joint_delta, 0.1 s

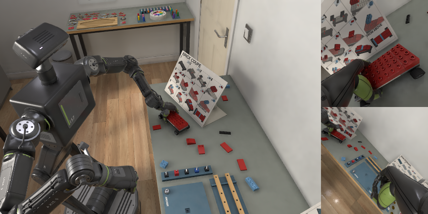R joints 62 66 -36 114 89 -83 3, 443 -267 323, 0 0 -100, 77 64 1, 0, tips 17 41 106, 20 50 107, 6 44 64, -10 43 57, -22 42 52. L joints 29 62 -59 113 20 -85 105, 414 368 16, 1 0 -100, -60 -80 0, 46, tips 16 -16 124, 23 -78 125, 7 -76 124, -11 -43 56, -22 -42 51. Torso joints 465. Base. Camera 707 -621 1061, -25 69 -68, 96 29 -5

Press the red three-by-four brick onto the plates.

R500500500501500500500501t504520485i504482485m500500500r500500500l500500500 L500500500502500499500485t503454483i498527494m499522493r500500500l500500500 B500500500
